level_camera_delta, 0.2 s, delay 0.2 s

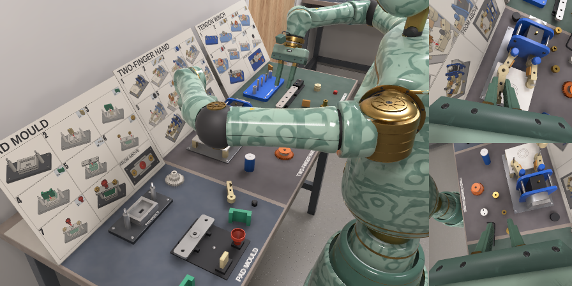R 230 586 1154, -21 89 -41, -88 1 48, 30. L -31 645 1020, 17 87 47, 94 0 -35, 13. Base. Camera 1539, 0 58 81, 100 0 0

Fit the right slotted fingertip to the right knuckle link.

R500500500 L499506499500500500487 B500500500
